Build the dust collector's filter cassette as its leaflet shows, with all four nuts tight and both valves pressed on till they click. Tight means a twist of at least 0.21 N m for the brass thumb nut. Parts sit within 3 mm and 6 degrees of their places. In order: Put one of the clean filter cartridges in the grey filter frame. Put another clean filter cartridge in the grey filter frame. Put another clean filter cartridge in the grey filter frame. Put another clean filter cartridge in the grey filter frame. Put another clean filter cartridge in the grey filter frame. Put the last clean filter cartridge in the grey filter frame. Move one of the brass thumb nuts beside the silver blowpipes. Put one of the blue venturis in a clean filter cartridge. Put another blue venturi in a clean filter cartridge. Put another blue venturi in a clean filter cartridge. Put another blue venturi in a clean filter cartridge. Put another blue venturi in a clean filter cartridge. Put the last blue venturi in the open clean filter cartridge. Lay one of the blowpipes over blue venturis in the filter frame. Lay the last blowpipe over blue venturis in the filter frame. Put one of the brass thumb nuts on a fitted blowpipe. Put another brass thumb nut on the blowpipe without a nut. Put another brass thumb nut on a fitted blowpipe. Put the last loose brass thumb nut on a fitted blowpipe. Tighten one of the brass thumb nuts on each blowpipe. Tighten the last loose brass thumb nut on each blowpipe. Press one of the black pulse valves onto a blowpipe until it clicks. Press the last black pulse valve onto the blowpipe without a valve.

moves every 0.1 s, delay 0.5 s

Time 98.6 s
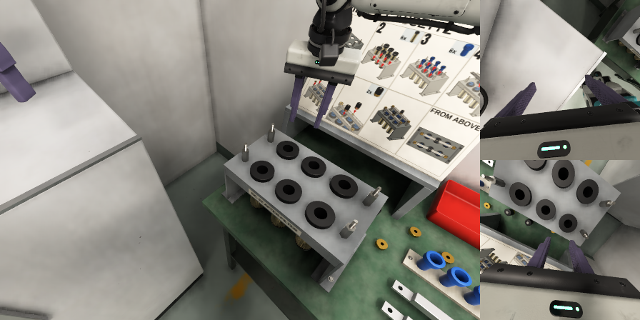C549 R541590355502600504410500543048e584516292 L407547317500600500600500495128e379494249 E503549

R501517501500504500500
R500510500
hold
R500499500500500500500
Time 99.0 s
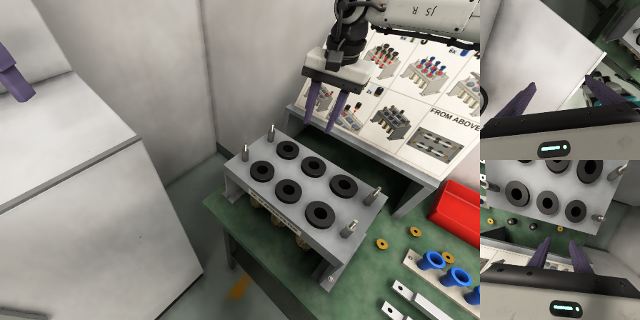C549 R551597359500600501424500564048e586521293 L407547317500600500600500495128e379494249 E503549

hold
hold
R498516502
R497532503
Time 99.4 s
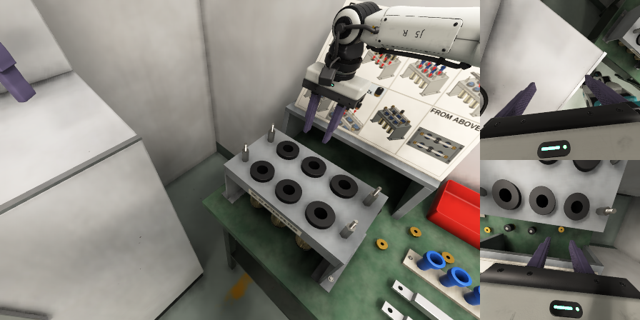C549 R552605359500600500430500571048e586525293 L407547317500600500600500495128e379494249 E503549

R497542503
R498543502500501500500
R499544501
R500543501
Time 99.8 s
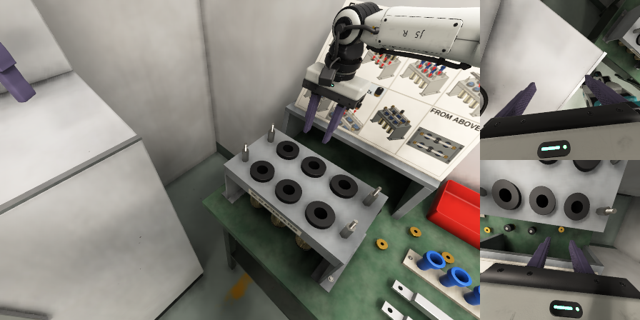C549 R552605359500600500430500571048e586524293 L407547317500600500600500495128e379494249 E503549

R500543500
R500542500
R500537500
R500529500501500500460
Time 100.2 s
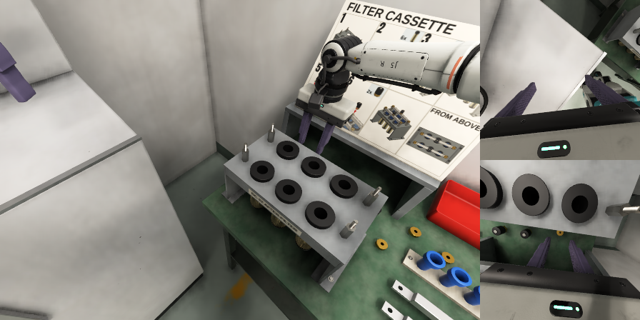C549 R551621360500600499430501571048e583534296 L407547317500600500600500495128e379494249 E503549

R500518500501500500460
R500509500501500500460
R500503501
R500501501500500500470
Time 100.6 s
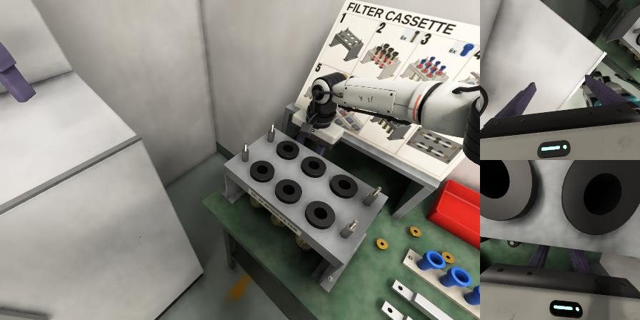C549 R551640360500600499430501572048e579545297 L407547317500600500600500495128e379494249 E503549

hold
hold
hold
hold
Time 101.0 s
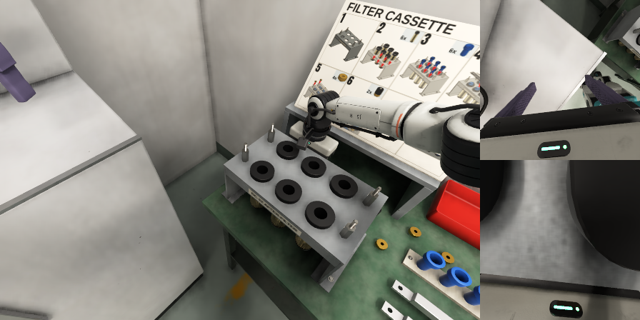C549 R551649360500600500430500572030e577551296 L407547317500600500600500495128e379494249 E503549

hold
R500484500e504486502
R500467500
R502453499500504500500
R504448497499508500500
R510446497499510500500
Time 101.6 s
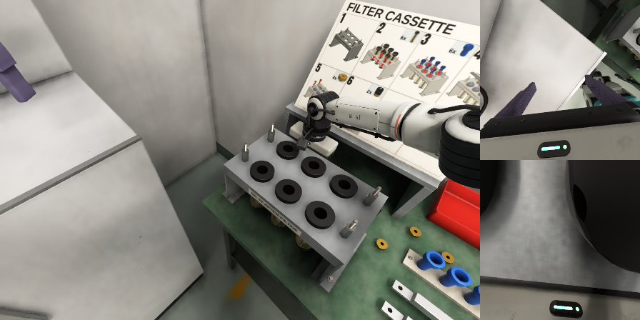C549 R551649360500600500430500572025e577551297 L407547317500600500600500495128e379494249 E503549

R515448494499511500500
R522451490499511500500
R529456487499511500500
R535464483499511500500e531475479
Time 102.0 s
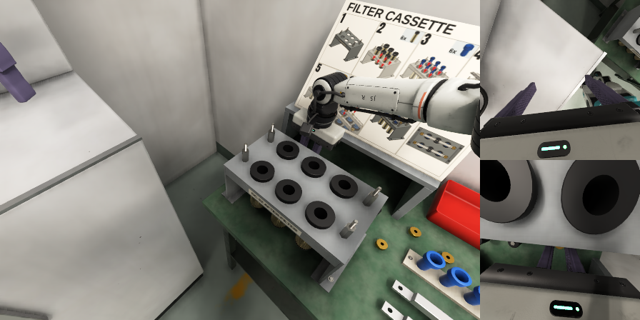C549 R551634360500600501433500574025e581542296 L407547317500600500600500495128e379494249 E503549

R540472478500510500500e535479475
R543482472499510500500e537485471
R542490468499511500500
R539500463499512500500
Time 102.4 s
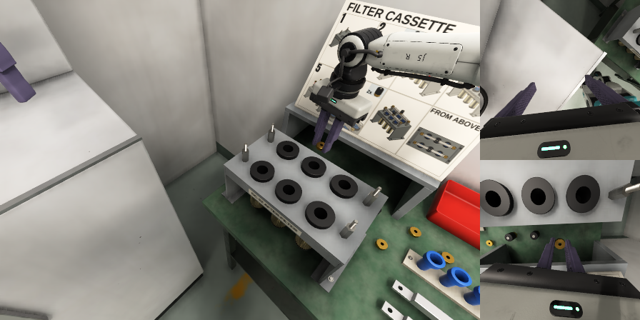C549 R559612357500600500446500584025e590528293 L407547317500600500600500495128e379494249 E503549

R534507459499513500500
R526514455499514500500
R518519453499514500500e530514462
R510522452499513500500e526518464
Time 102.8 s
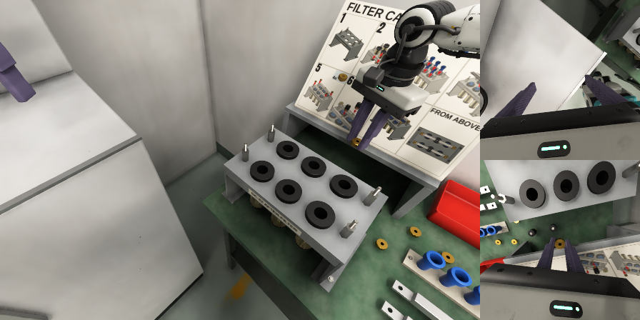C549 R577601346500600500460500592025e606519281 L407547317500600500600500495128e379494249 E503549

R503524452499513500500e521517466
R495525452499512500500e517519469
R489526453499512500500e514520472
R485527455499511500500
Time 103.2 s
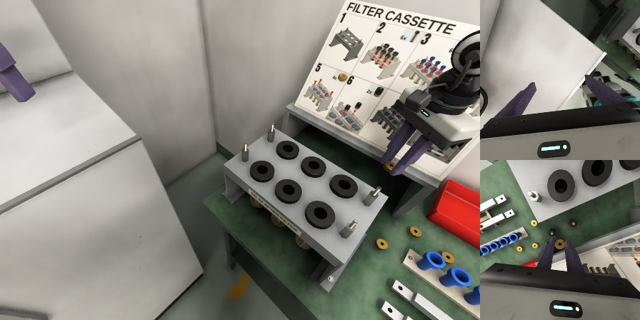C549 R590605328500600500480500598025e622520265 L407547317500600500600500495128e379494249 E503549

R481527456500511500500
R478528458500511500500
R477530461499510500500e502515497 Le500500501
R478534467499509501500e500518503 Le500500501
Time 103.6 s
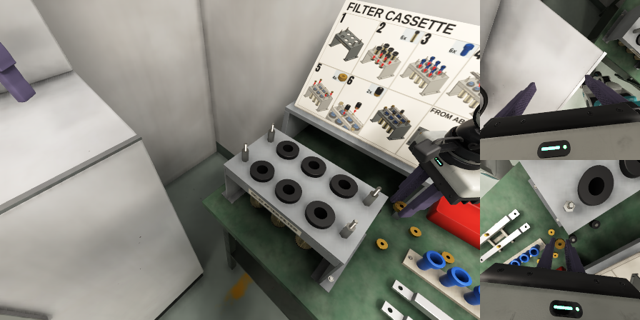C549 R590616307500600500499500600025e632528249 L407547317500600500600500495128e379494249 E503549

R481536473500509501500e497516508
R489530484500507500500e496512511
R495522494
R499512499500501501500
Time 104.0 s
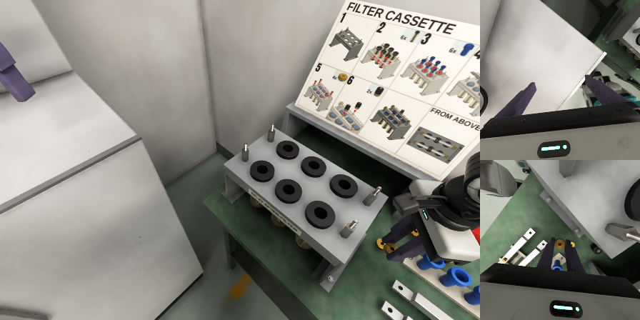C549 R581628288501600500515500599025e635534242 L407547317500600500600500495128e379494250 E503549

R500504500
hold
hold
R501504500
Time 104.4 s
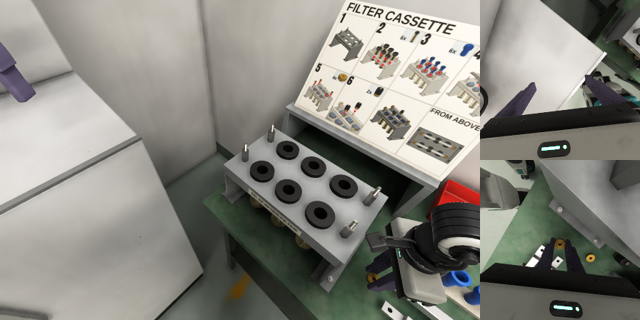C549 R575642278501600499526500597025e634541246 L407547317500600500600500495128e379495250 E503549

R501509500
R500511500
R500510500500500499523
R500506500
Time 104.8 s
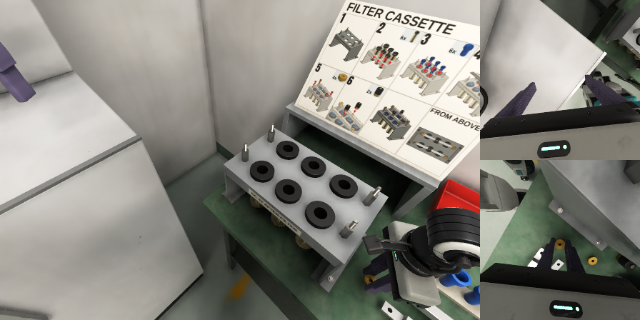C549 R575644278500600500526500596025e633542246 L407547317500600500600500495128e379495250 E503549

hold
hold
hold
hold
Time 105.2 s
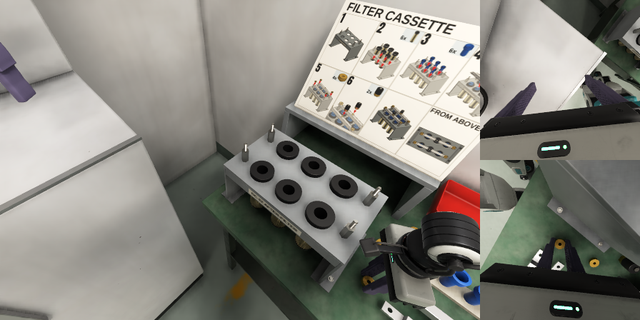C549 R575648278500600500527500596025e633543248 L407547317500600500600500495128e379495249 E503549

hold
R500487500
R502472501500501500508
R508463503499506497500
R516461506498512493500
R525465509497514492500
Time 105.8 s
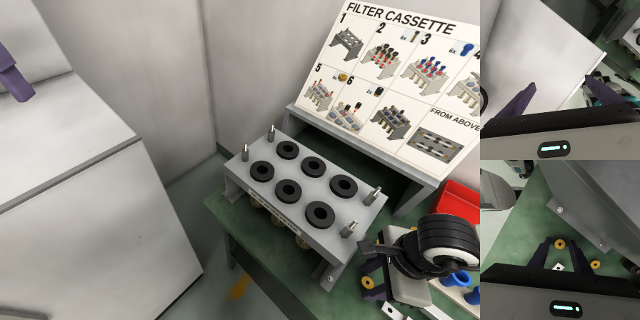C549 R575649278501600500526500596048e632544249 L407547317500600500600500495128e379495249 E503549

R534472511496514492500
R540478512495515492500
R542482512495515492500
R544486511495514492500
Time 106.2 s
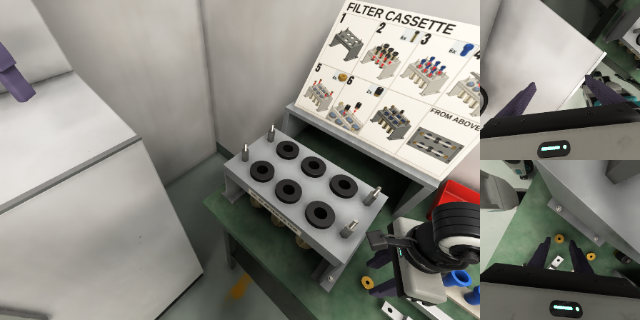C549 R576638279502600499530500595048e634541245 L407547317500600500600500495128e379495250 E503549

R544491509495514492500
R539499506495512493500
R530506504496510494500
R517513502497506496500
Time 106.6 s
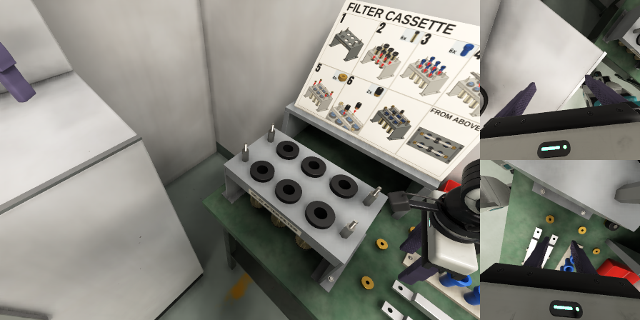C549 R590625283513599492550500587056e635538241 L407547317500600500600500495128e379495250 E503549

R507515500499503498500
R501510500500501499500
hold
hold
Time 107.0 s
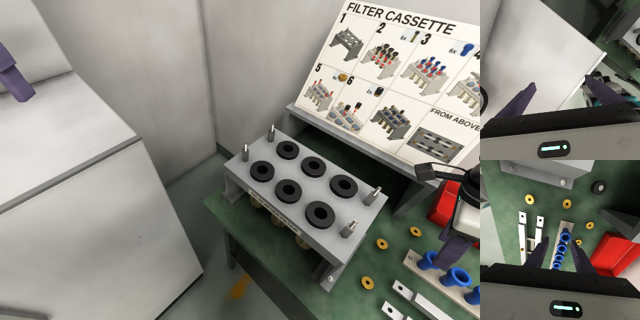C549 R608622287520596481567500574056e635537240 L407547317500600500600500495128e379495249 E503549

R500500500
R500502500
R501509500e500499504
R501517499e498501507
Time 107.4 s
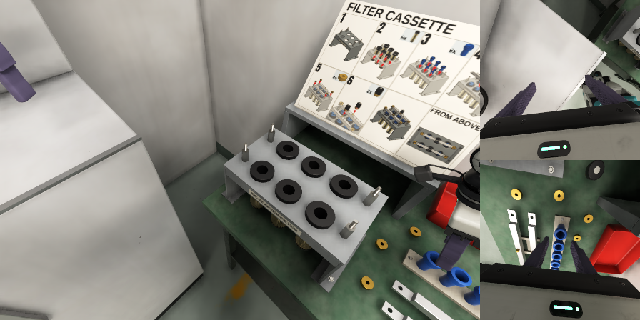C549 R613627288522595477572500570056e635538242 L407547317500600500600500495128e379495249 E503549

R500521500e498502507
R500519500500500500460
R500513500500500500460
R500508499500499500460
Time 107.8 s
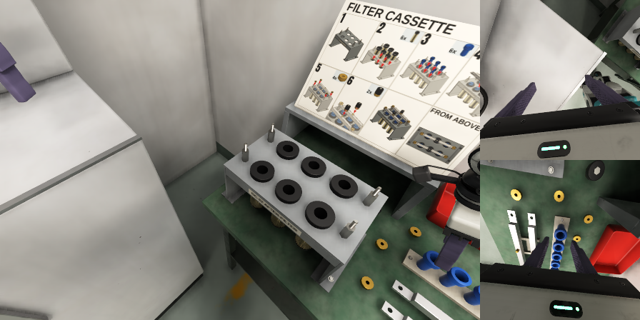C549 R613627288522595477571500570056e635538243 L407547317500600500600500495128e379495249 E503549

hold
R500501500500500500460
hold
hold
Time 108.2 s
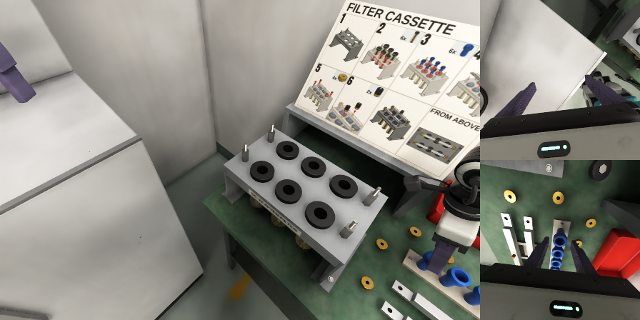C549 R613635288523595477571500570056e634539246 L407547317500600500600500495128e379495249 E503549

hold
hold
hold
R500487500
R500472500
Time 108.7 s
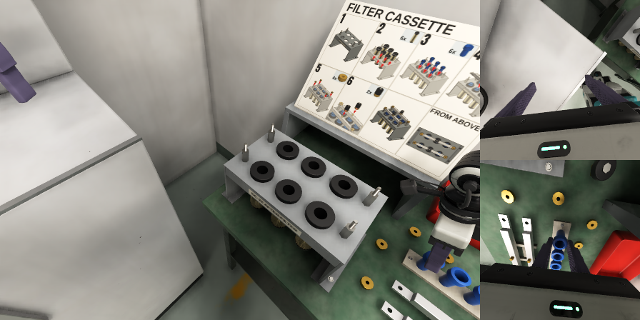C549 R613637288523595477571500570037e634540246 L407547317500600500600500495128e379495250 E503549

R499462501
R498457501
R494453502
R489450504
R482450507
R476453511e493483520
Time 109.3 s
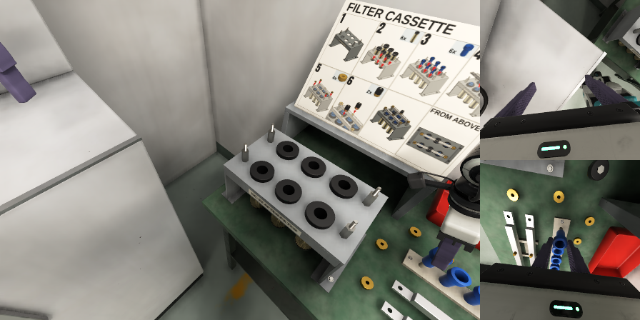C549 R613629288523595477571500570037e634538244 L407547317500600500600500495128e379495249 E503549

R469458514e489481528
R464462515e486480531
R460468516e481479535
R457472518e476474536
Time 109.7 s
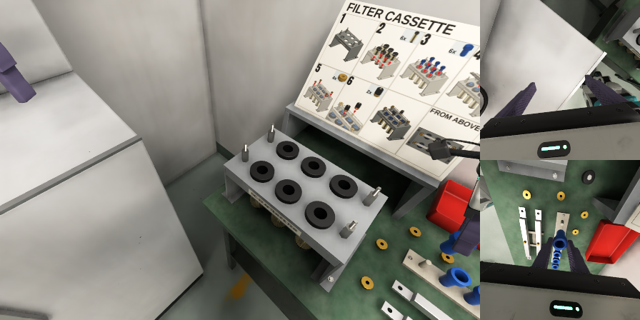C549 R610608289523595478571500570037e635535241 L407547317500600500600500495128e379495250 E503549

R455477519e471467534
R453481520e467468532
R452484521e465477532
R452487521e463485532
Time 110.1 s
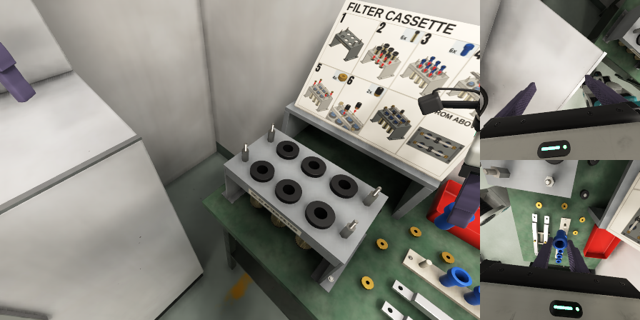C549 R596590295523595477571500570037e631527252 L407547317500600500600500495128e379494249 E503549

R451490521
R450492521
R450494521
R450495521e454494523
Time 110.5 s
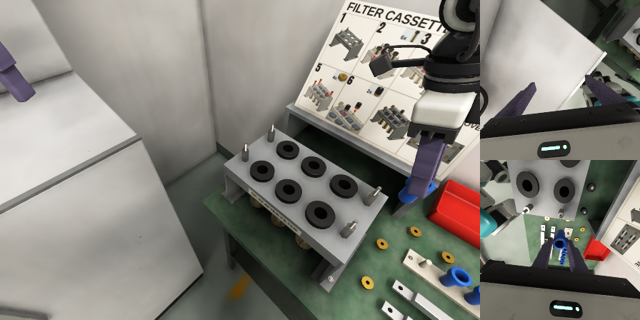C549 R576580303523594477571500570037e618514268 L407547317500600500600500495128e379494250 E503549

R451497521e450489517
R451498522e448493515
R450500522e448502514
R451504521
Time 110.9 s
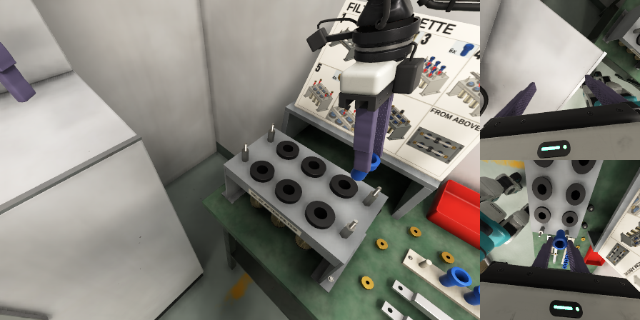C549 R554576313523594476571500570037e600509281 L407547317500600500600500495128e379495249 E503549

R457512519
R465518516
R479520510
R493519505
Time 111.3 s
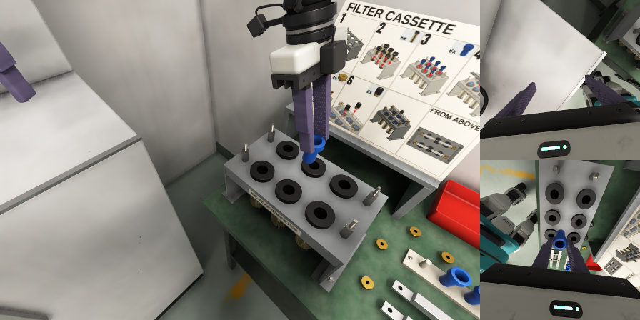C549 R532575322523594476571500570037e578506290 L407547317500600500600500495128e379495250 E503549

R500516502
R502513500
R501507500
R500502500
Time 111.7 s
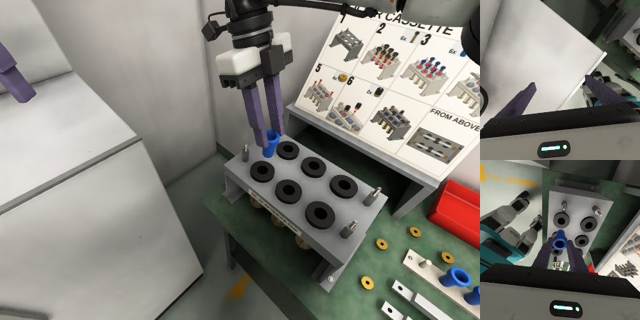C549 R514580329523594476571500570037e556513295 L407547317500600500600500495128e379495249 E503549

hold
hold
hold
hold
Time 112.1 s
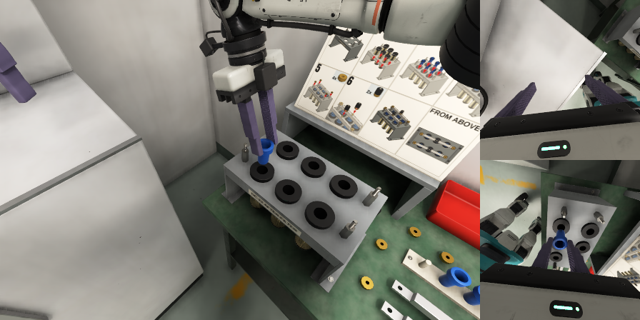C549 R514587330523595477571500570037e554516296 L407547317500600500600500495128e379495249 E503549

R501512500
R501523499
R501525500
R501523500
R500524500
R500524500501500500515
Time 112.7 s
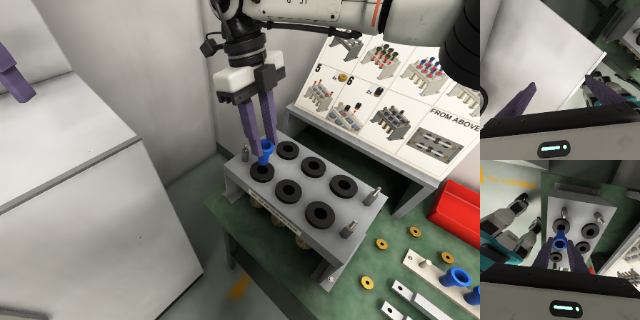C549 R514587330523595477571500570037e555517296 L407547317500600500600500495128e379495249 E503549

R500517500501500500512
R500508500
hold
hold
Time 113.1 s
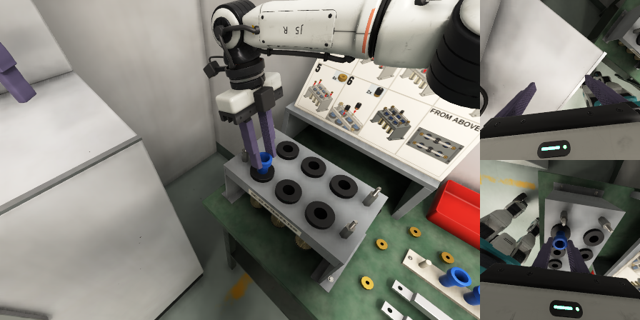C549 R514598329523594477571500570037e555521297 L407547317500600500600500495128e379495249 E503549

hold
hold
R500500500
hold
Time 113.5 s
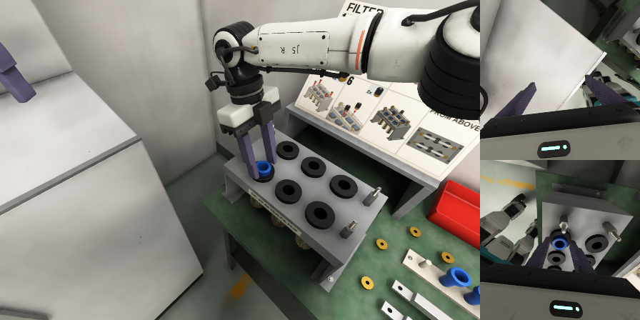C549 R514604330523595477571499570052e555525298 L407547317500600500600500495128e379495249 E503549

hold
R500487500
R500476500
R500481500
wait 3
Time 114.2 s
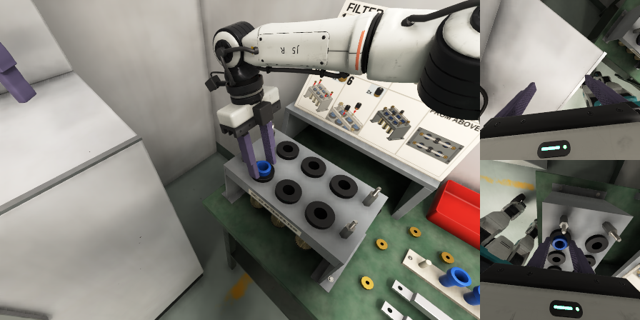C549 R514604330523595477571499570049e555525298 L407547317500600500600500495128e379495249 E503549

B500500499
B500500490
B500500474
L502500501 B500500458
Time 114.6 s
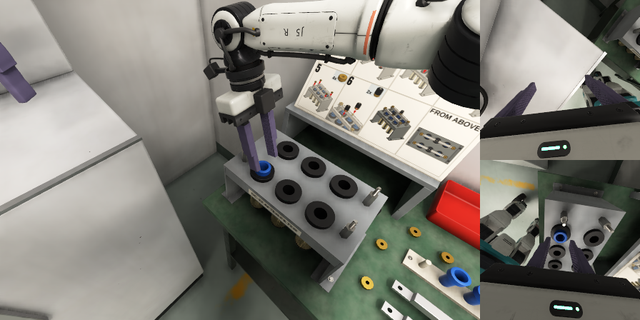C549 R514598330523595478571499570049e556522297 L407547317500600500600500495128e379495249 E503549

R502500500 B500500445
R502500500500501500500 B500500438
B500500437
B500500443
B500500453
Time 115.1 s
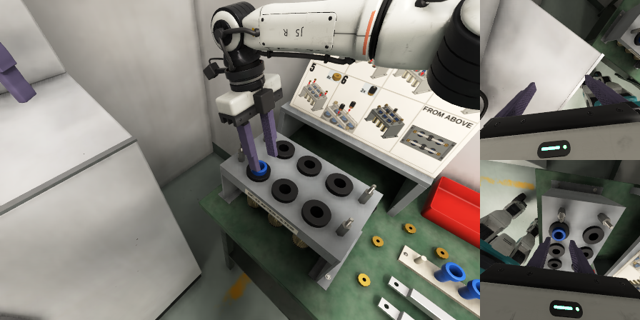C549 R514598330523595478571499570049e556522298 L407547317500600500600500495128e379495250 E503549

B500500468
R499499500 B500500486
R498500500 L498500499
R498500500500499500500
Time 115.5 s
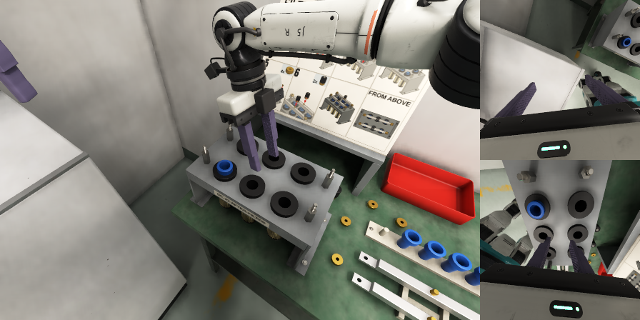C549 R514598330523595477572499570049e556522297 L408547317500600500600500495128e379494250 E503549

hold
hold
R515492497501500501500
R529485494502500502507
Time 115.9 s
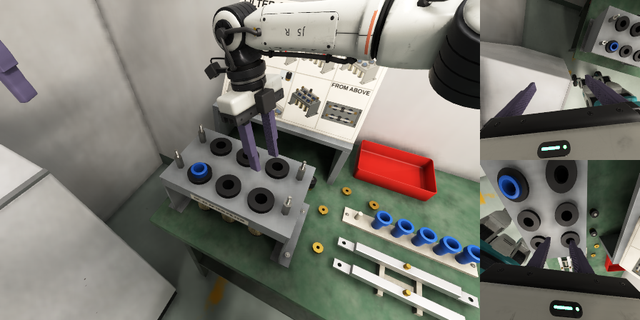C549 R514598330523595477572500570049e556522297 L408547317500600500600500495128e379494250 E503549

R540481492502499503500
R546480490502499503500
R549481490502500503500
R550482490502500503500
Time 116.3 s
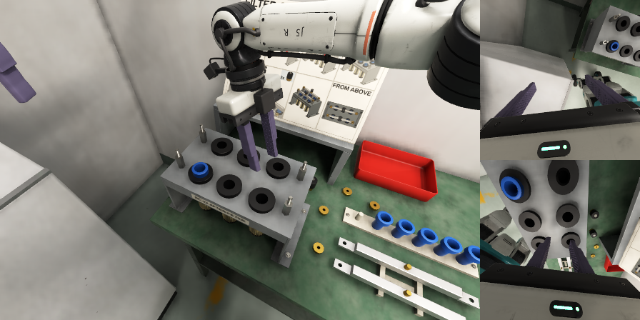C549 R514598330523595478571500570049e556522297 L407547317500600500600500495128e379495249 E503549

R550484490502499503500
R551487489502499503500e548493471
R551491489502499503500
R552495489502500502500
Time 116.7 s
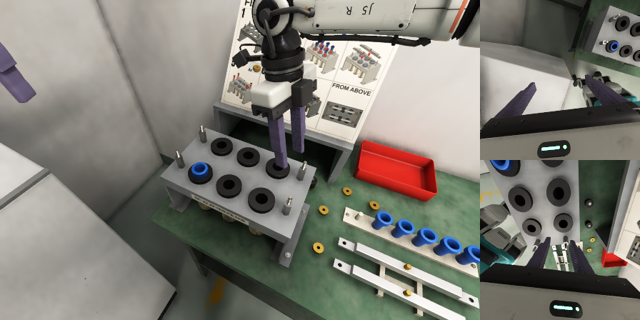C549 R530590326519596482570500571049e576514294 L407547317500600500600500495128e379495249 E503549

R552502490503500502500
R551509490503499503500
R548517490502499503500
R543526491502499502500
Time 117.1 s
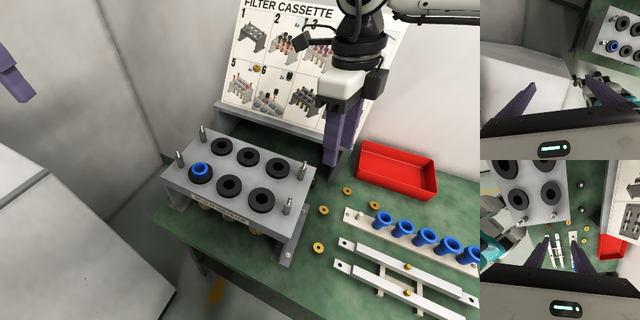C549 R552583322514598486570500572056e599510283 L407547317500600500600500495128e379495249 E503549

R536536493502499502500e522518473
R529543494503500503500
R521548496503500503500
R515551498503499503500
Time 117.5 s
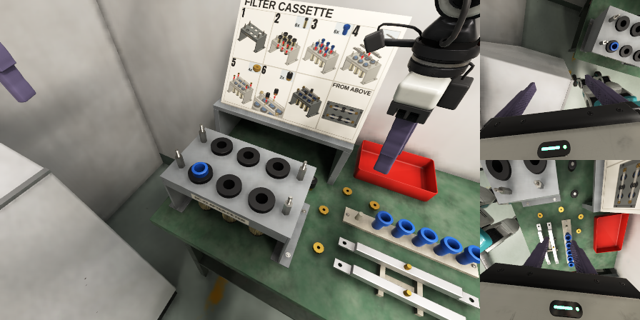C549 R574584318509599491569500572056e618514267 L407547317500600500600500495128e379495249 E503549

R509551499503499503500
R504548500503500502500
R501537500502500502500
R500524500e499504503
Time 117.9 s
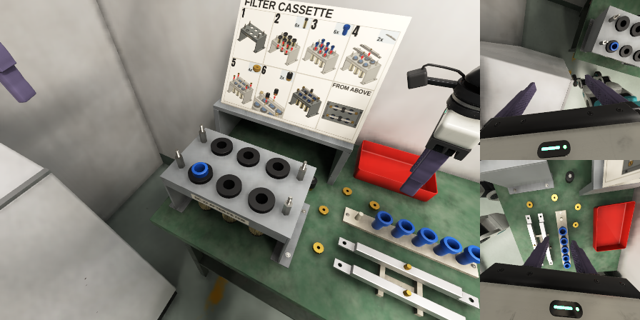C549 R591599314505600495568500573056e628523255 L407547317500600500600500495128e379495249 E503549

R500512500501500500500
hold
hold
hold
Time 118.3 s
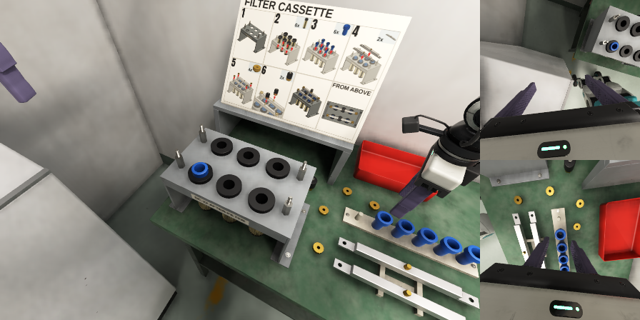C549 R595621314501600499568500574056e631532252 L407547317500600500600500495128e379495249 E503549

R500509501
R499519501
R500522500
R500519500501500500460
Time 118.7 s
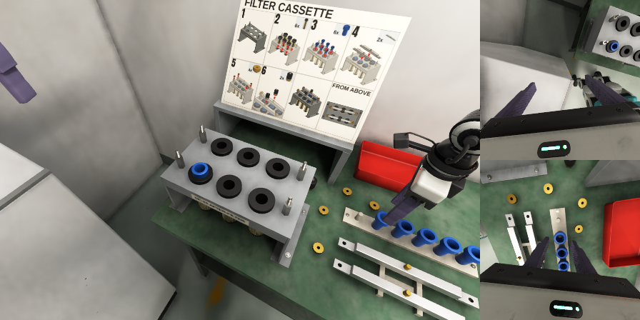C549 R595628313500600500567500574056e631533253 L407547317500600500600500495128e379495249 E503549

R500514500501500500460
R500508500500500500460
R500503500500500500460
R500503500500500500490
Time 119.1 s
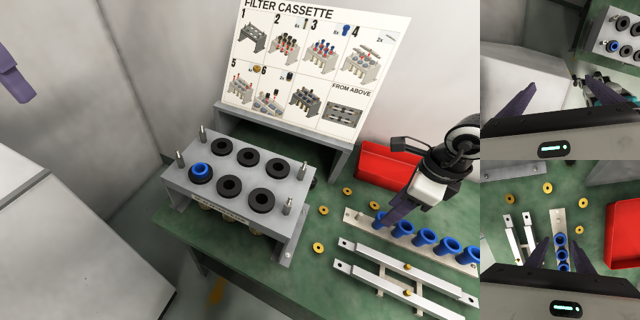C549 R595632314500600500568500574056e630534255 L407547317500600500600500495128e379495249 E503549

R500503500500500500490
R500503500500500500490
hold
hold
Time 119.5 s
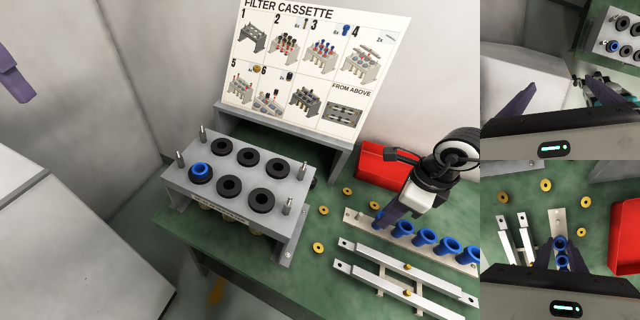C549 R595638314500600500568500574036e630536256 L407547317500600500600500495128e379495250 E503549

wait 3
R500489500500500501500
R500475500
R499463500
R495457500e502486493
R487454500e500484497
R478454501e496484505
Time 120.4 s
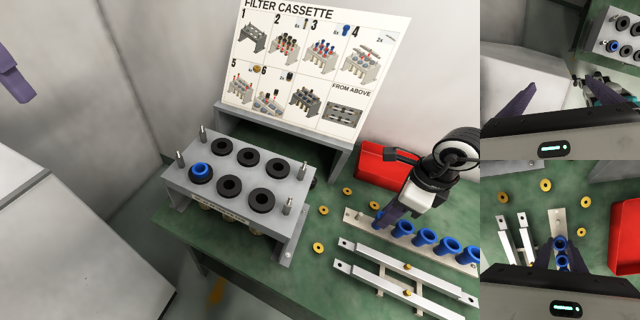C549 R595637314500600500568500574036e630536256 L407547317500600500600500495128e379495250 E503549

R470458502e491483514
R463462502
R457467503
R454471503
